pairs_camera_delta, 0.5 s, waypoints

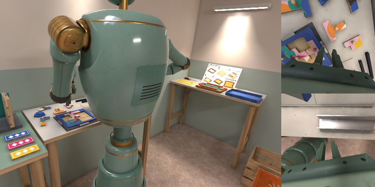R -40 66 1199, -30 86 42, 49 -24 84, 20. L -485 65 1093, -16 93 34, -11 -36 93, 26. Base. Camera 516, 8 -95 -32

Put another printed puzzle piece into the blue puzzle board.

R: position x=+0 y=+0 z=+0 | L: position x=-22 y=-15 z=+36 rotation rx=-2.2 ry=+28.6 rz=+14.6
